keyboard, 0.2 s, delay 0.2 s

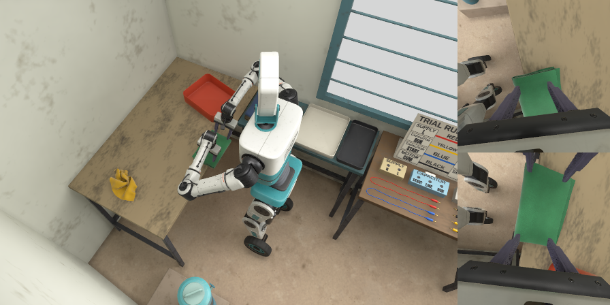R -113 1728 1179, -20 98 4, -89 -20 42, 73. L -194 1728 1029, -14 98 15, -84 -20 51, 73. Base. Camera 2596, -4 85 52, 100 4 0

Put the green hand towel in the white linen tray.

R> d10 s5 i3 q2 j6 z4 L> d9 s6 i3 e2 j6 z5
